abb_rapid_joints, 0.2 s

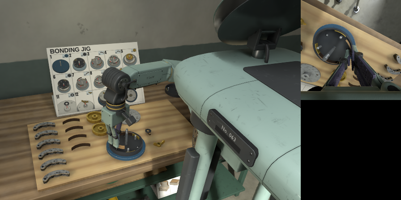R joints 22 97 -72 133 -73 99 -93, 459 233 79, 0 0 -100, -45 89 0, 2. Torso joints 612. Base. Camera -271 462 726, 77 -37 -52, -39 -92 8
MoveAbsJ [22.5,96.6,-71.9,133.4,-72.6,98.5,-93.5], vmax, fine, tool0;
g_MoveTo 1.6;
Set_torso [611.5];
Set_base [0.0,0.0,0.0];

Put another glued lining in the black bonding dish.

MoveAbsJ [22.8,96.1,-72.7,134.0,-73.5,98.3,-94.0], vmax, fine, tool0;
g_MoveTo 0.4;
Set_base [-0.1,0.1,0.0];
